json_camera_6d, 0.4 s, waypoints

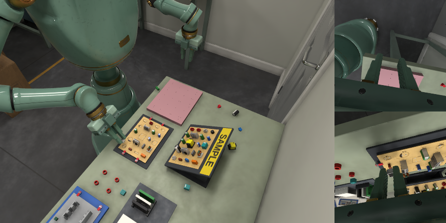R -174 102 845, 52 74 43, 51 -67 54, 12. L 93 -256 1067, -1 62 78, 86 41 -31, 30. Base. Camera 1585, 1 -62 -79
{"right": {"position": [-0.174, 0.102, 0.845], "rotation": [-0.682, 0.064, 0.728, 0.510, -0.672, 0.537], "gripper": 0.012}, "left": {"position": [0.093, -0.256, 1.067], "rotation": [0.509, -0.671, 0.540, 0.861, 0.406, -0.307], "gripper": 0.030}, "base": [0.000, 0.000, 0.000]}

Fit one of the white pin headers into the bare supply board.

{"right": {"position": [-0.176, 0.115, 0.860], "rotation": [-0.682, 0.062, 0.728, 0.511, -0.672, 0.536], "gripper": 0.009}, "left": {"position": [0.093, -0.256, 1.067], "rotation": [0.509, -0.670, 0.540, 0.861, 0.406, -0.307], "gripper": 0.030}, "base": [0.000, 0.000, 0.000]}
